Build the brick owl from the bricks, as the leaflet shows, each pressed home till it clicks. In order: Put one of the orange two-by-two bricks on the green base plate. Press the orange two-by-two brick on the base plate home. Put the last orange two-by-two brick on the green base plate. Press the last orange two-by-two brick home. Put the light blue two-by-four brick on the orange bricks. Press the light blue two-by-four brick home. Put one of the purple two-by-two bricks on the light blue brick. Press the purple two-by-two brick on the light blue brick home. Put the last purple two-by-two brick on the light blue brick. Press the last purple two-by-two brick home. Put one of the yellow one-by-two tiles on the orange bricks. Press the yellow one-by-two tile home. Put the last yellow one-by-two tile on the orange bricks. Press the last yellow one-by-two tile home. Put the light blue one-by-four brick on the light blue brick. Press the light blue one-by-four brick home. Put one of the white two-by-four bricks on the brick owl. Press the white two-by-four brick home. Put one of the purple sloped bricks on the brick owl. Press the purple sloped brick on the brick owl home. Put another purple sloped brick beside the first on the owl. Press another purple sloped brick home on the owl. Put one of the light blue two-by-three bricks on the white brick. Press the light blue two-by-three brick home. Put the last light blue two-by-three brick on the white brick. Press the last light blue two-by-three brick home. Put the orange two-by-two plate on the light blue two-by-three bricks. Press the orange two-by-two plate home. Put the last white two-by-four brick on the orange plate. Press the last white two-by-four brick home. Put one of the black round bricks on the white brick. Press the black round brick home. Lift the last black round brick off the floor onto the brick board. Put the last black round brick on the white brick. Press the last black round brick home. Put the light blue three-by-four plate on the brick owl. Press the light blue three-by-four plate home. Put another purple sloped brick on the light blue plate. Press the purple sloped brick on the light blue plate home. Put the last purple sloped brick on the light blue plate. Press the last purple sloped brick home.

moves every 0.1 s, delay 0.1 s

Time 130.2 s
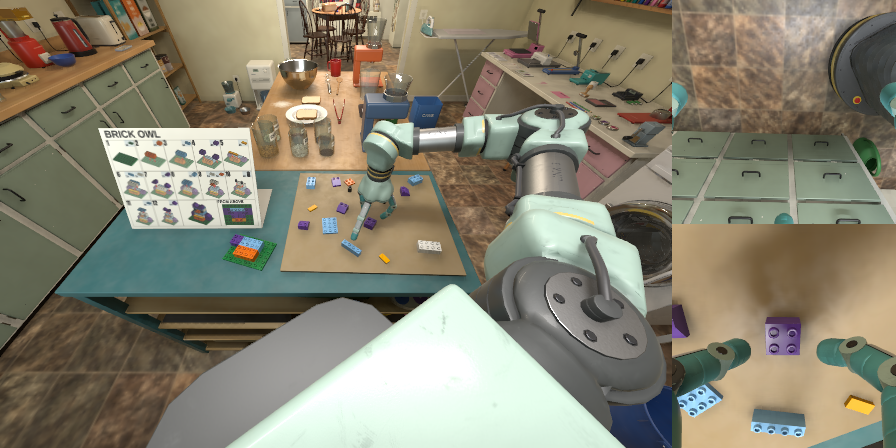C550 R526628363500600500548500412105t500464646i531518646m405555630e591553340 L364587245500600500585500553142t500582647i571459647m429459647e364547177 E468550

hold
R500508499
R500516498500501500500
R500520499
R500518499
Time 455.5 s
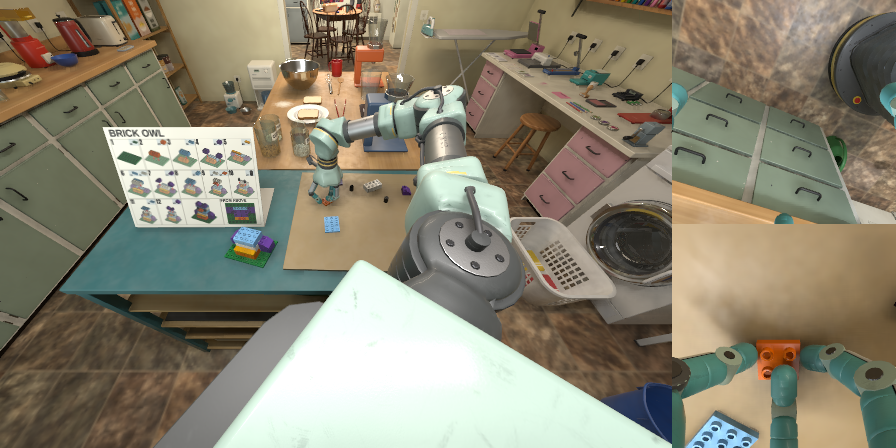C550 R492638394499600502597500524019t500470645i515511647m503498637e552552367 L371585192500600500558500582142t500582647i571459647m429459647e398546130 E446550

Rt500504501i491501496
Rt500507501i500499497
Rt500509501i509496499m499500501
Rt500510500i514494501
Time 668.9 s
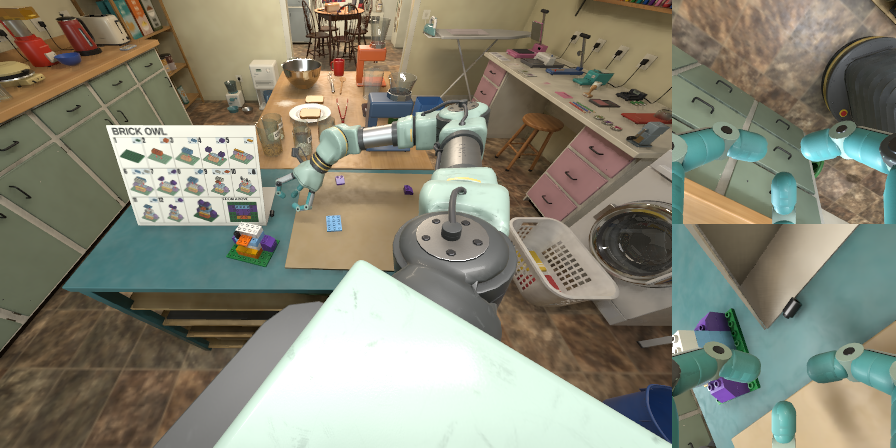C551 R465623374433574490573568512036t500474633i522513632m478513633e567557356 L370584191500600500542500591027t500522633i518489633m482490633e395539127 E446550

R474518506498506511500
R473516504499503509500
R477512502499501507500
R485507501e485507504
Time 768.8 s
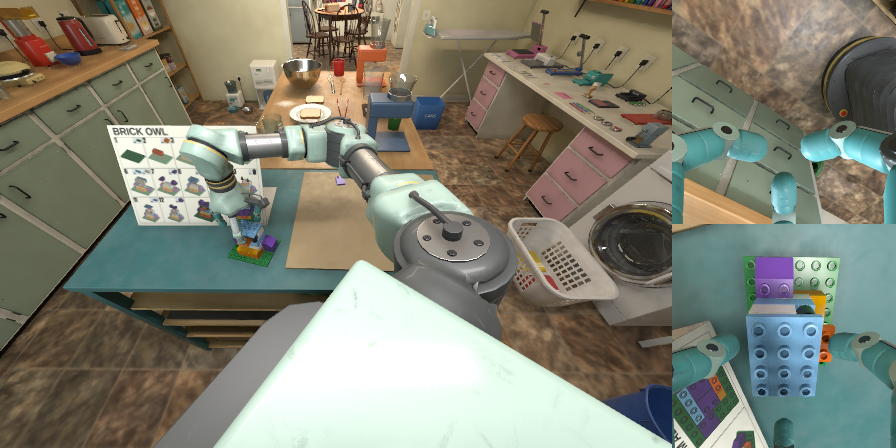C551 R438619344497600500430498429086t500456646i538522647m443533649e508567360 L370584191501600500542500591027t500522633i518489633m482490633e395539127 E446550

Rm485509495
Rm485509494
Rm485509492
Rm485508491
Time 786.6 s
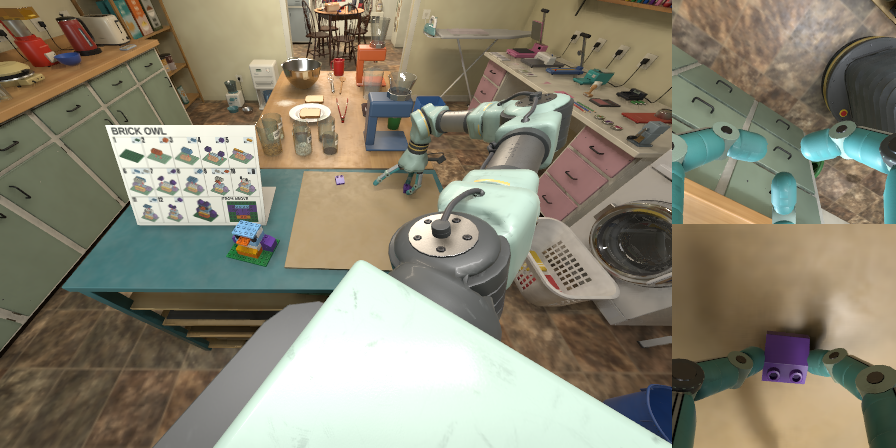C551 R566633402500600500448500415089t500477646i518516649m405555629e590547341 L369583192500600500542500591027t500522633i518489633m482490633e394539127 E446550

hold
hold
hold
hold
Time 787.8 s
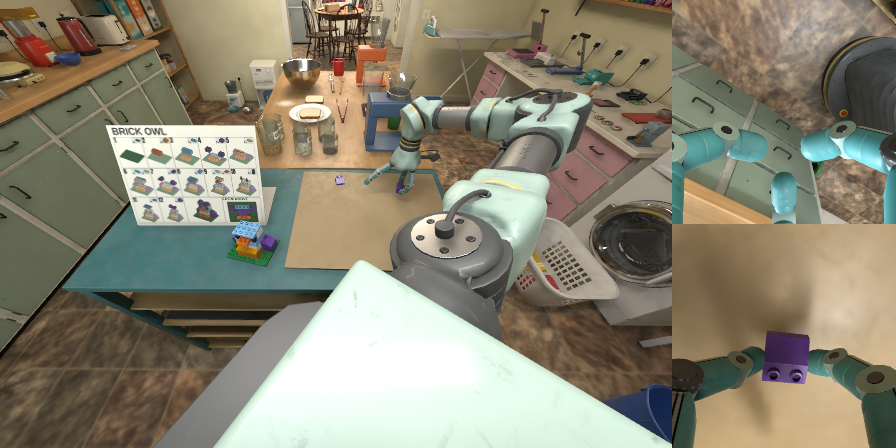C551 R553626392500600500447500415089t500477646i518516649m405555629e593546338 L369584192500600500542500591027t500522633i518489633m482490633e394539128 E446550

R455493466499502501500
R454494466498502501500
R455495467498502501500
R454495468499502501500
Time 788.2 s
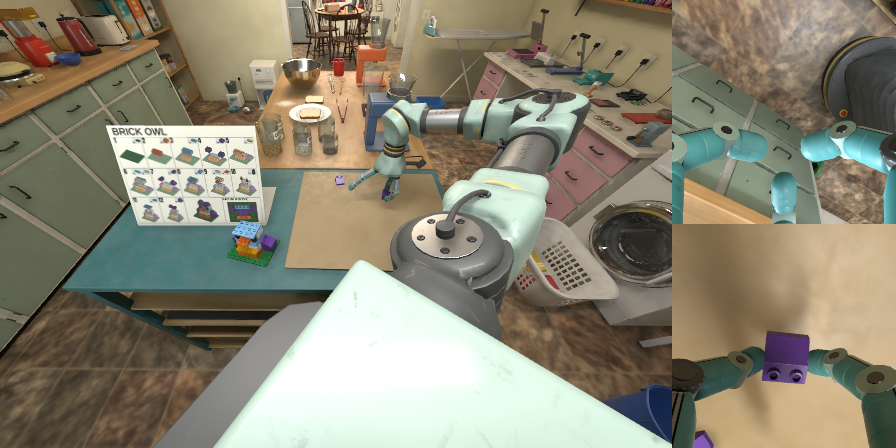C551 R538624382499600499445498416089t500477646i518516649m405555629e591546340 L369584192500600500542500591027t500522633i518489633m482490633e394539128 E446550

R455495467499502500500
R455495467499502500500
R455495467499503501500
R455495467
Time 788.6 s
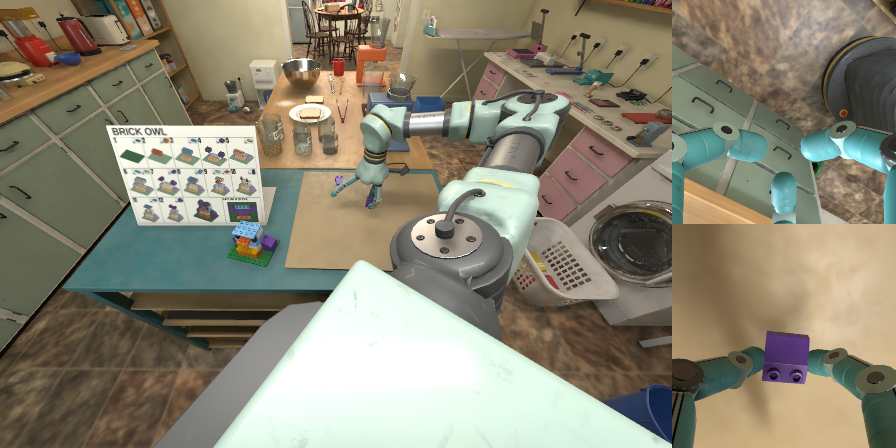C551 R524623373499600498443498418089t500477646i518516649m405555629e586548344 L369584192500600500542500591027t500522633i518489633m482490633e394539128 E446550

R454495466499502501500
R455495466499502501500
R455495467498502501500
R457495469498502501500
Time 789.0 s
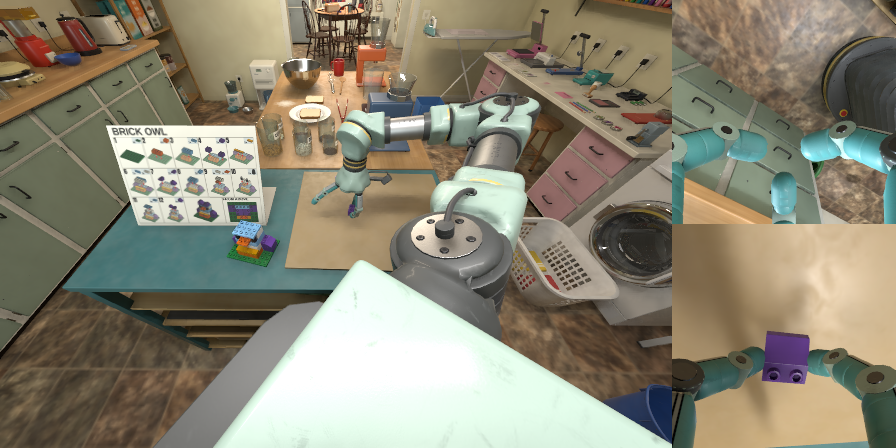C551 R509622362498600497441496419089t500477646i518516649m405555629e579551349 L369584192500600500542500591027t500522633i518489633m482490633e395539128 E446550

R462495472
R468496475499502500500
R474497480e474505513
R480497484
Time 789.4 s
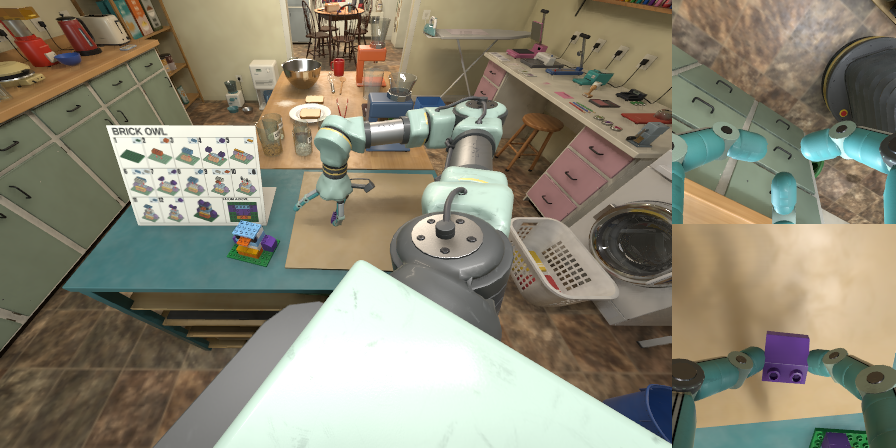C551 R498621354498600496439495421089t500477646i518516649m405555629e570555354 L370584191501600500542500591027t500522633i518489633m482490633e395539127 E446550

R487498489
hold
hold
hold
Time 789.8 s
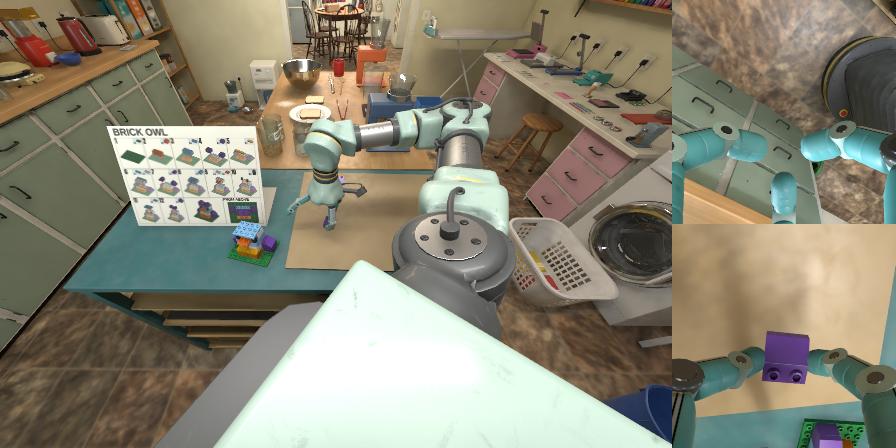C550 R492623357498600496441495419089t500477646i518516649m405555629e564557363 L371586193501600500539500592027t500522633i518489633m482490633e398541130 E446550

R501499499500500501500
hold
hold
R501498500
R500498500
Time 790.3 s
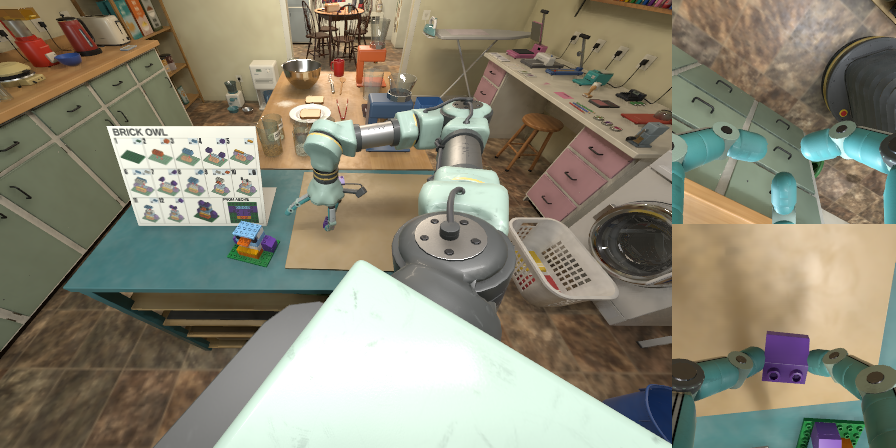C550 R492623357497600495441495419089t500477646i518516649m405555629e564557363 L371586193501600500539500592027t500522633i518489633m482490633e398540130 E446550

R494495499
R487491497
R478486495
R471481494
R462476493500501499500
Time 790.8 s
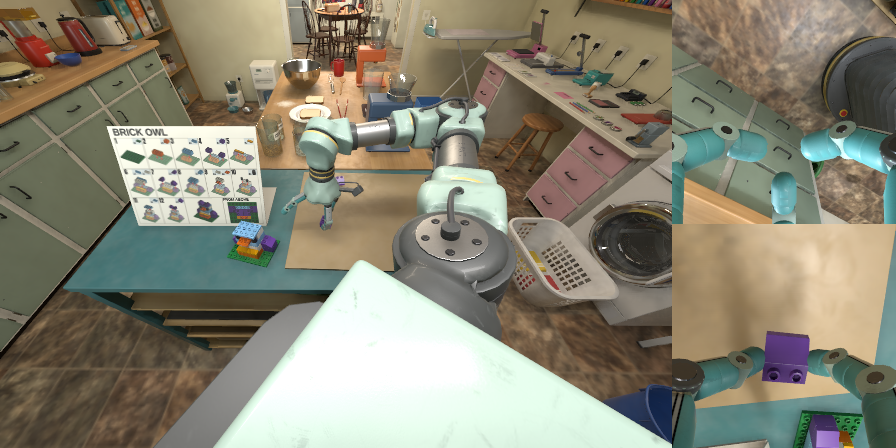C550 R488620356497600496441495419089t500477646i518516649m405555629e558557365 L371586193500600500539500592027t500522633i518489633m482490633e398540130 E446550

R455473491
R449475490
R446478489
R444485490
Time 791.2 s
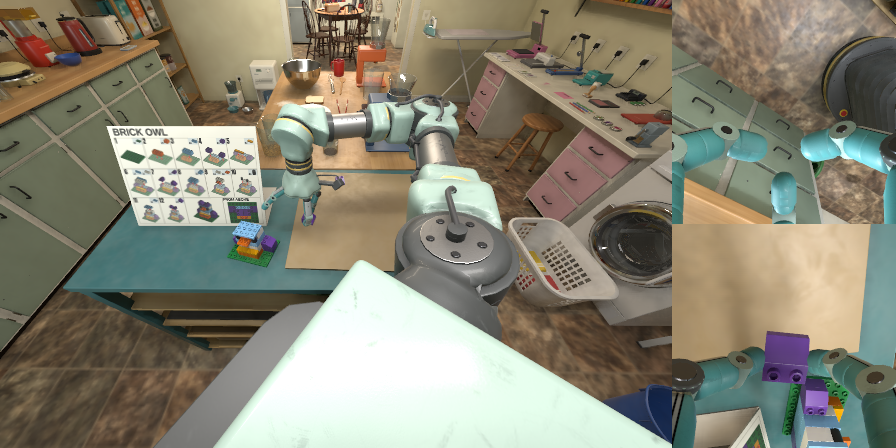C550 R474613354498600495441495420089t500477646i518516649m405555629e542557369 L371586193501600500539500592027t500522633i518489633m482490633e398540130 E446550

R442490490e437497505
R441494491
R441495491
R442495491
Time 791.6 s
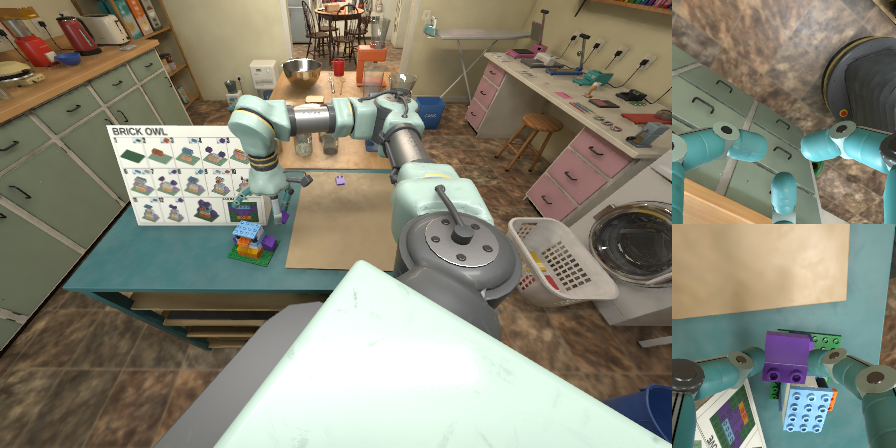C551 R458608346498600495438495421089t500477646i518516649m405555629e525555364 L370584191501600500542500591027t500522633i518489633m482490633e395540127 E446550

R444496491
R450499491
R458502493
R470508495500500501500
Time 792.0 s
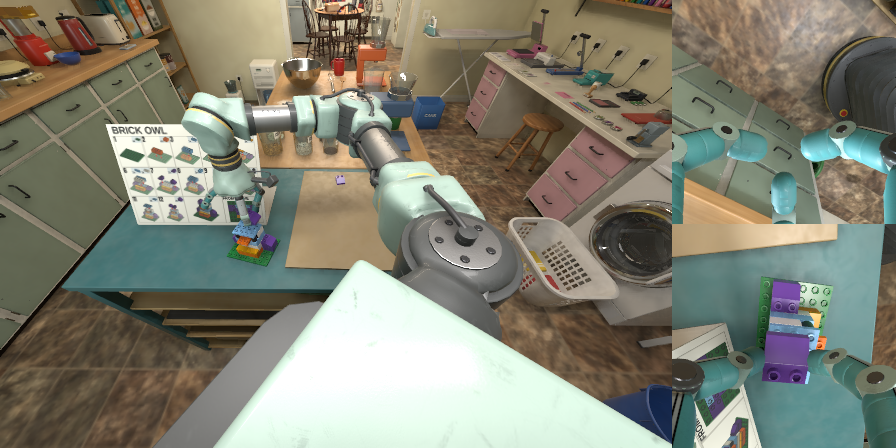C551 R441607344499600495438495421089t500477646i518516649m405555629e509554361 L370583191501600500542500591027t500522633i518489633m482490633e395539127 E446550

R481512497
R491511498
hold
hold
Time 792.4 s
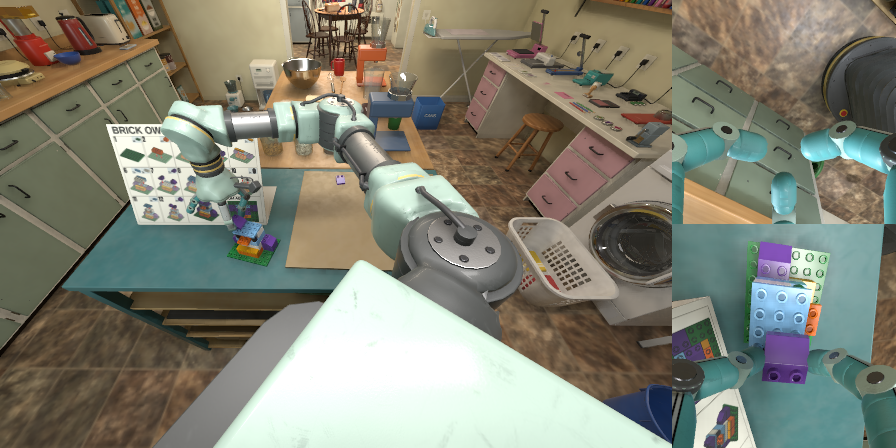C551 R434610343498600495438495421088t500477646i518516649m405555629e504556360 L370583191501600500542500591027t500522633i518489633m482490633e396539127 E446550

hold
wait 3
R502500500
R503500500
hold
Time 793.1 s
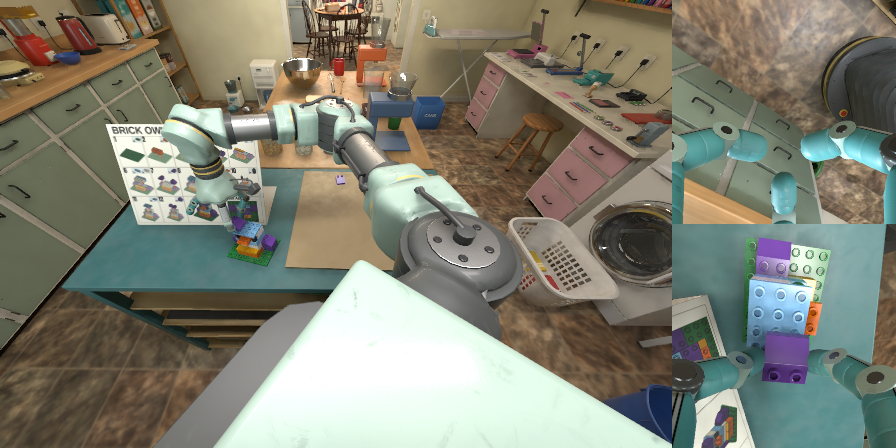C551 R434611343498600495438495421088t500477646i518516649m405555629e504556360 L370583191501600500542500591027t500522633i518489633m482490633e395539127 E446550

hold
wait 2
R502500500
R501502500
hold
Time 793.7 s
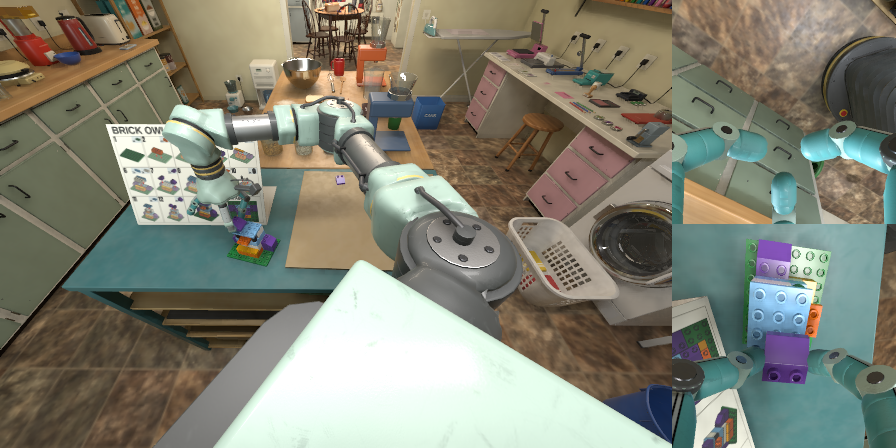C551 R434611343498600495438495421088t500477646i518516649m405555629e505557360 L370583191501600500542500591027t500522633i518489633m482490633e395539127 E446550

R501503500
R501502500
hold
hold
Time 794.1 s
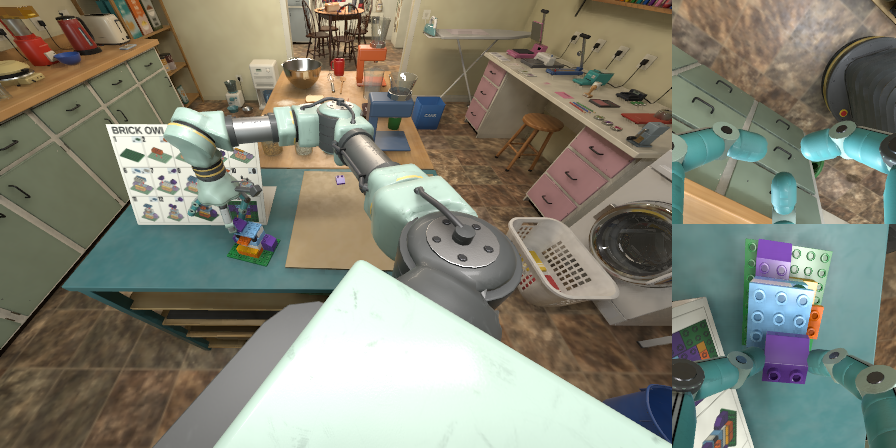C551 R434612343498600495438495421088t500477646i518516649m405555629e505557360 L370583191501600500542500591027t500522633i518489633m482490633e395539127 E446550

hold
R502500499
R502500499501500501500
R502501499
hold
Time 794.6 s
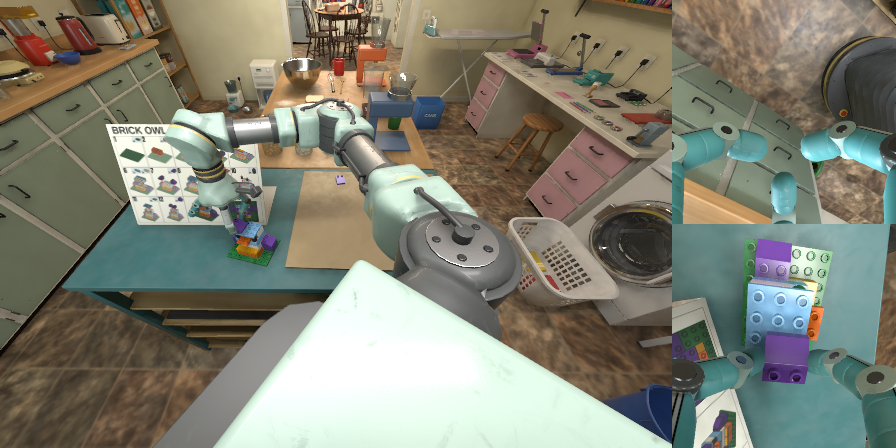C551 R434613343497600496439495421088t500477646i518516649m405555629e505558360 L370583191501600500542500591027t500522633i518489633m482490633e395539127 E446550

R501501500
R501501500
hold
R502501500
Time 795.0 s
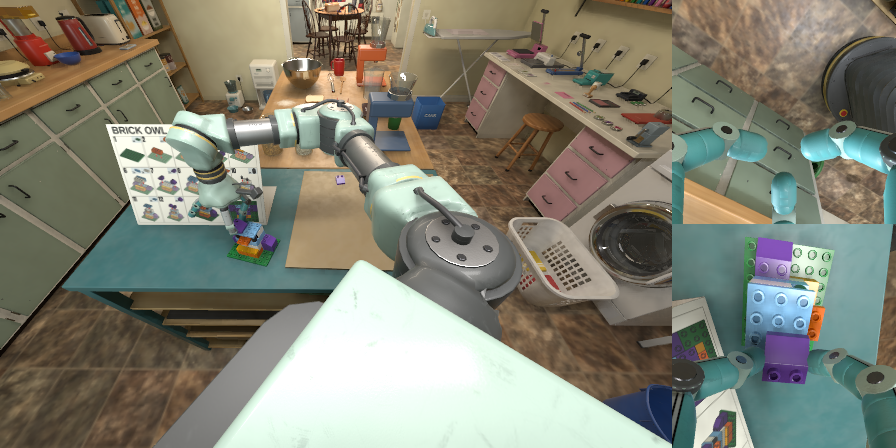C551 R434613343497600496439495421088t500477646i518516649m405555629e505558360 L370583191501600500542500591027t500522633i518489633m482490633e395539127 E446550

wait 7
R501499500
hold
hold
Rt500489500i508504500
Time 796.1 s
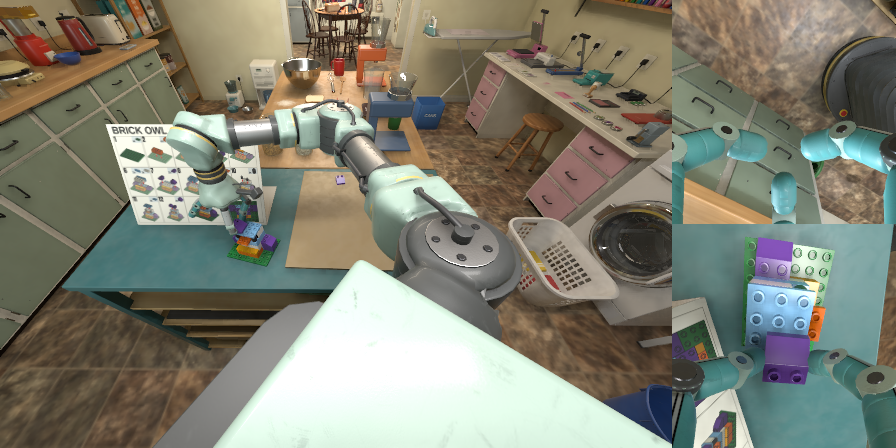C551 R434613343497600496438495421088t500477646i518516649m405555629e505558360 L370583191501600500542500591027t500522633i518489633m482490633e395539127 E446550

Rt500488499i509505500
Rt500488499
R502499500t500493500i507503499
Rt500499501i504499499
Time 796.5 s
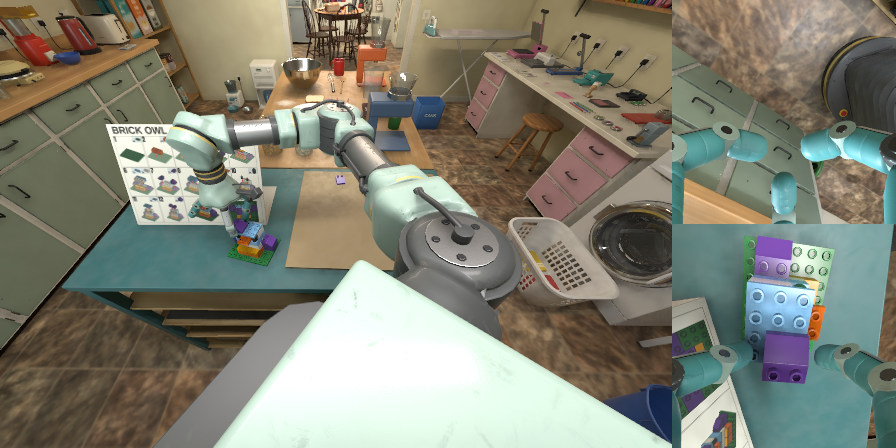C551 R434613343497600496439495421104t500464645i527520648m405555629e505558360 L370583191501600500542500591027t500522633i518489633m482490633e395539127 E446550

Rt500502502i502497499
Ri501497499
hold
hold
R501495500
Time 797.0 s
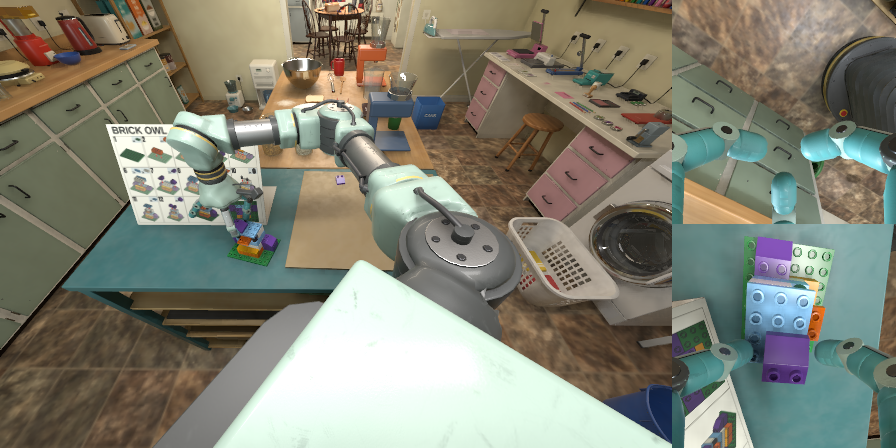C551 R434614343497600496439495421102t500466647i529517647m405555629e505558360 L370583191501600500542500591027t500522633i518489633m482490633e395539127 E446550

R501491500
R501486500
R501484499
R502485499501503499500
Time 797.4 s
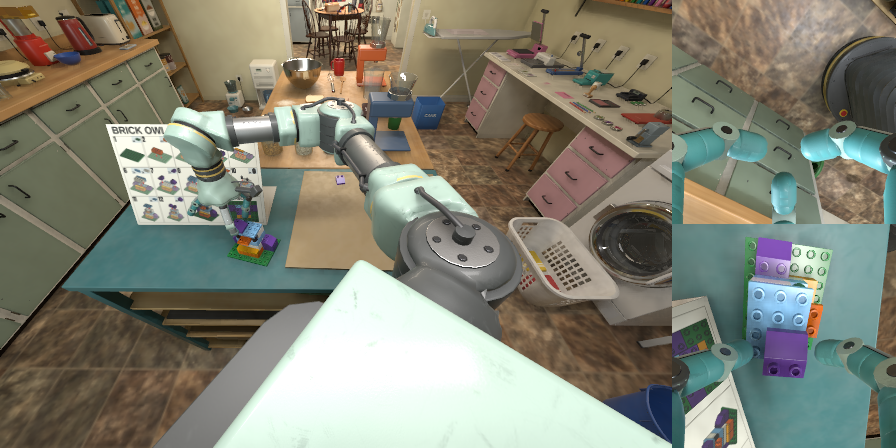C551 R434610343497600496438495421103t500466647i529517647m405555629e505556360 L370583191501600500542500591027t500522633i518489633m482490633e395539127 E446550

R502488499502507498500
R503491499503510498500
R503493500503511498500
R503495499502508498500
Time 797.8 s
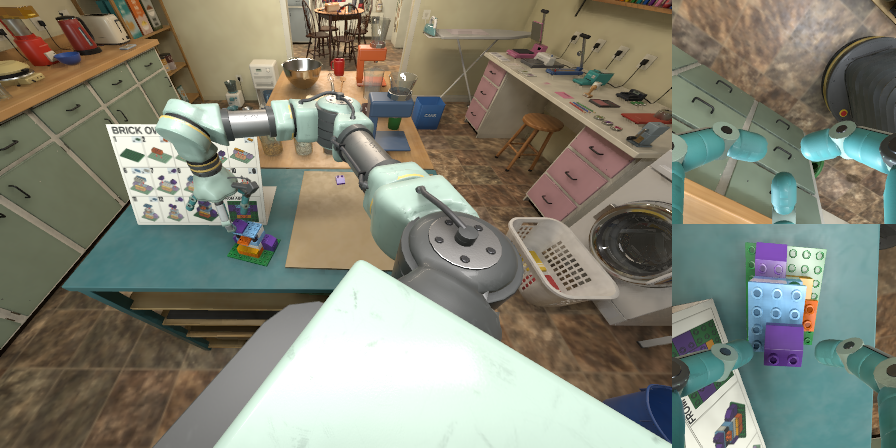C551 R434607343499600499432498427103t500466647i529517647m405555629e504554360 L370583191501600500542500591027t500522633i518489633m482490633e395539127 E446550

hold
hold
hold
hold
Rt500510502i494496502
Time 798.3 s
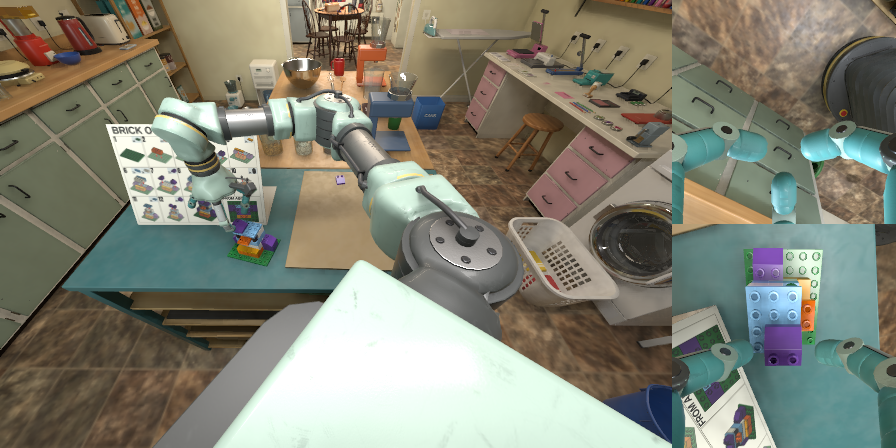C551 R435607342500600500429500430103t500466647i529517647m405555629e503553360 L370583191501600500542500591027t500522633i518489633m482490633e395539127 E446550

Rt500507504
Rt500509502i494496502
Rt500513499i493496501
Rt500516497i492496500
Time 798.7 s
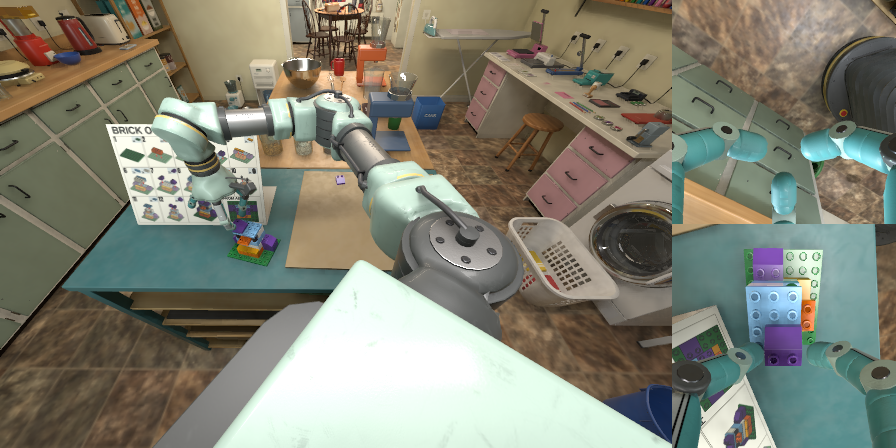C551 R435607342500600500429500430089t500478650i522513650m405555629e503553360 L370583191501600500542500591027t500522633i518489633m482490633e395539127 E446550

Rt500514497i491495499
Ri490494498
Ri490494497
hold
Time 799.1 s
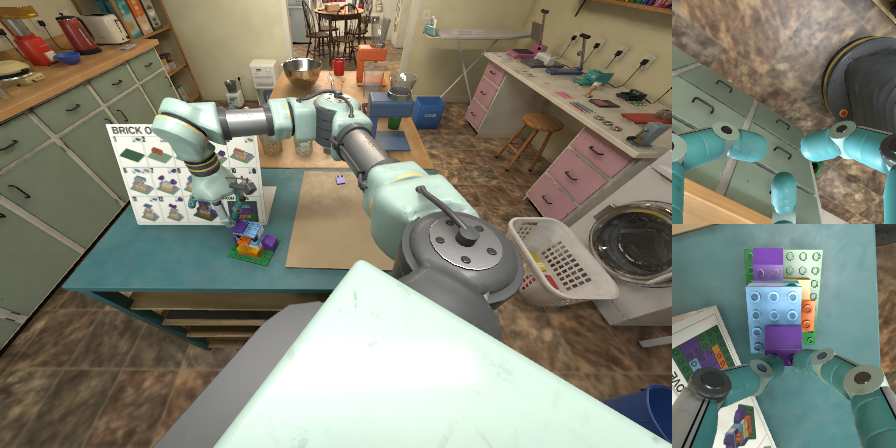C551 R435607342500600500429500430071t500492647i511506648m405555629e503553360 L370583191501600500542500591027t500522633i518489633m482490633e395539127 E446550

hold
R502501501
R502503502
R502504502500501500500
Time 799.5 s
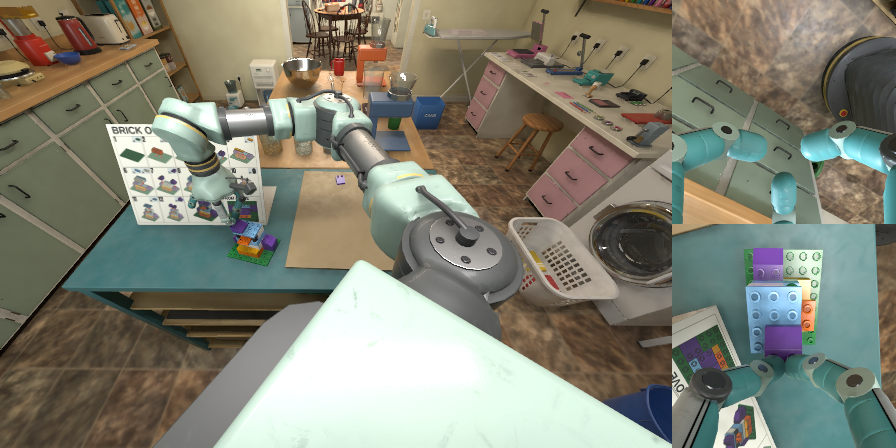C551 R435607343500600500429500430069t500492647i508505647m405555629e503554360 L370583191501600500542500591027t500522633i518489633m482490633e395539127 E446550

R502505501
R501505501
R501504500
R501504500
